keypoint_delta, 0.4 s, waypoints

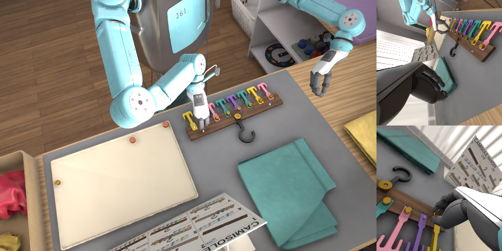R 14 831 486, 0 100 0, 14 0 -99, 8, tips 15 35 124, 24 57 125, 6 59 125. L 422 734 538, 18 86 -48, 86 10 51, 10, tips 15 -34 124, 21 -59 125, 4 -59 125. Base. Camera 880, -4 87 49, 100 5 0

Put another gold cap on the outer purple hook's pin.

R513506511502499492498499507t500507498i499496499m501496498 L500500500504500502496499498t500500500i500500500m500500500
